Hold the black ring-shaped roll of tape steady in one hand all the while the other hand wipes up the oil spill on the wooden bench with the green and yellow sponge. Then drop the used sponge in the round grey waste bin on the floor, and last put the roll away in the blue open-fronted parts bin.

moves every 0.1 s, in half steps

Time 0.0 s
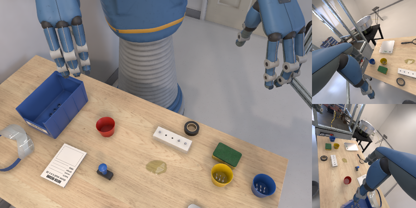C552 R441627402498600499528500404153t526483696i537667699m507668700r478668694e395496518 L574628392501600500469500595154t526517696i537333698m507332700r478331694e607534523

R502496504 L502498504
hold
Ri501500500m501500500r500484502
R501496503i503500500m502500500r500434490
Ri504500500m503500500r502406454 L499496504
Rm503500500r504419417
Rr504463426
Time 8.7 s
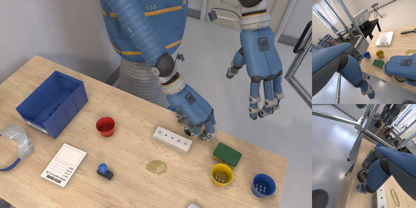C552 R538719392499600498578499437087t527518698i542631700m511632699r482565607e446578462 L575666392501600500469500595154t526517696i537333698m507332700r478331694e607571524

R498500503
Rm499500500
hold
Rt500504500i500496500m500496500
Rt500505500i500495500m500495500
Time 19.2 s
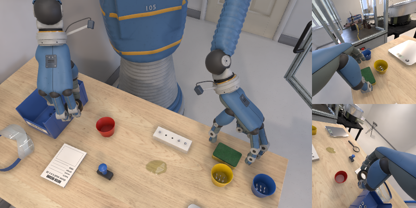C552 R427677386498600499503499400051t527533698i542609700m511612699r481569590e411537503 L568704361489596474417506555116t527496698i542354700m511354700r482435607e578595495

hold
hold
hold
L503494507
L503492507
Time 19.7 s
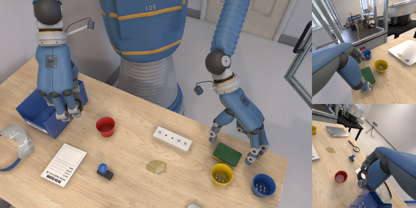C552 R427677386498600499503499400051t528533698i542609700m512612699r481569590e411537503 L568705361489596474417506555116t527496698i542354700m511354700r482435607e578595495

hold
hold
hold
L499502504
L499506504
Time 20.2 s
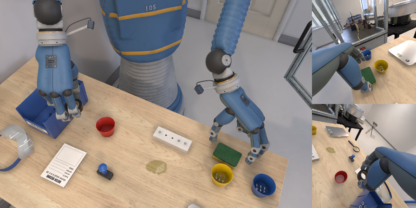C552 R427677386498600499503499400051t528533698i542609700m512612699r481569590e411537503 L568704361489596474417506555116t527496698i542354700m511354700r482435607e578594495

L499514504
L501520503
L501526503
L501530503
L501530503
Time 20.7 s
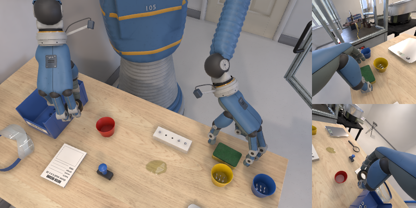C552 R427677386498600499503499400051t528533698i542609700m512612699r481569590e411537503 L568710361489596474417505555116t527496698i542354700m511354700r482435607e578597493

L501530503
L501526503
L502524504
L501518503
L501512503
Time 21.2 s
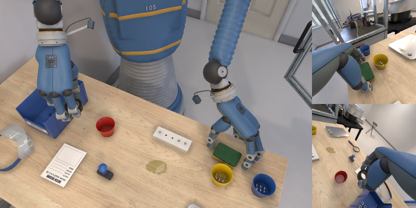C552 R427677386498600499503499400051t528533698i542609700m512612699r481569590e411537503 L568716361489596474417505555116t527496698i542354700m511354700r482435607e577601492

hold
hold
hold
Lt500495500i500503500m500504500
Lt500494500i500504500m500505500
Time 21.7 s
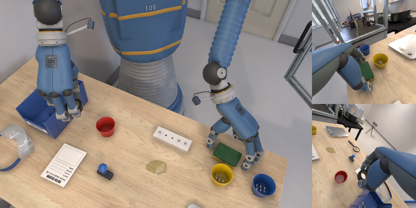C552 R427677386498600499503499400051t528533698i542609700m512612699r481569590e411537503 L568717361489596474417506555115t527496698i542355700m511355700r482435607e577602492

Lt500494500i500504500m500505500
Lt500494500i500504500m500505500
Lt500495500i500504500m500505500
Rt501517497i498491498 Lt500495500i500504500m500505500
Lt500495500i500504500m500505500
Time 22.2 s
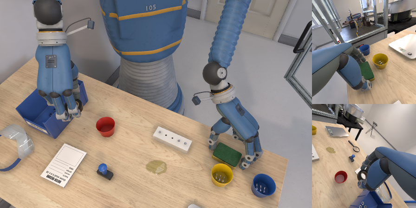C552 R427677386498600499503499400051t527533698i542609700m512612699r481569590e411537503 L568717361489596474417506555099t527487698i542362700m511363700r482435607e577602491

Lt500495500i500504500m500505500
Lt500495500i500504500m500505500
Lt500495500i500505500m500505500
Li500505500m500505500
Lt499496500i500505500m500505500
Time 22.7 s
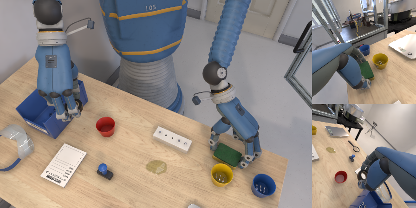C552 R427677386498600499503499400051t527533698i541609700m512612699r481569590e411537503 L568717361489596474417506555088t527482698i542368700m511369700r482435607e577602492

Lt499496500i500505500m500505500
Li500505500m500505500
Lt500495500i500505500m500506500
Li500505500
Li500505500m500506500
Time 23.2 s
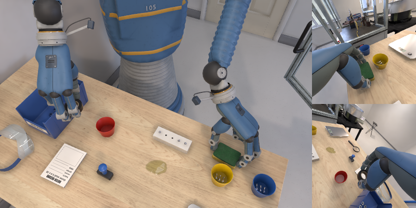C552 R427677386498600499503499400051t527533698i541609700m512612699r481569590e411537503 L568717361489596474417506555081t526480698i542373700m511374700r482435607e577602492

Lt501500500i500505500m500506499
Li500506500m500506499
Li500506500m500506499
Lt500498500i500506500m500506500
Li500506500
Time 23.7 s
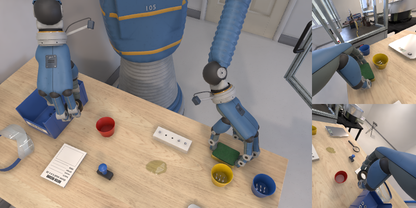C552 R427677386498600499503499400051t527533698i541609700m512612699r481569590e411537503 L568717361489596474417506555078t527483698i542379700m511379700r482435607e577602492

Li500507500m500506500
Li500507499m500506499
Li500507499m500507499
Li499507499m500507499
hold
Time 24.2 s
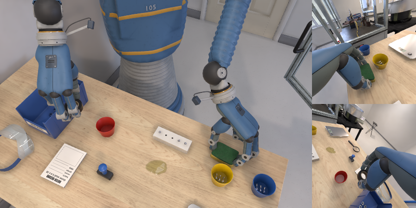C552 R427677386498600499503499400051t527533698i541609700m512612699r481569590e411537503 L568717361489596474417506555073t527484698i542386700m511385700r482435607e577602492

Li499506500m500501500
Lt500494500i500501500m500502499
L501498503t500486499i500505499m500506498r500500497
Lt501477498i499509498m499511497r500500495
Lt501473498i499512498m499513497r500500495
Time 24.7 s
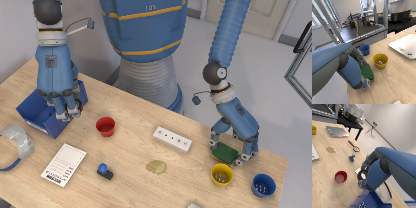C552 R427677386498600499503499400051t527533698i541609700m512612699r481569590e411537503 L568717361489596474417506555065t527479698i542389700m511388699r482435604e577602491

Lt501476498i499512498m499512497r500500495
Lt501479497i499512498m500512497r500500495
Lt500481497i499511498m500512498r500499495
Lt500482497i499511498m500511498r500499496
Lt500482497i499510498m500511498r500499496
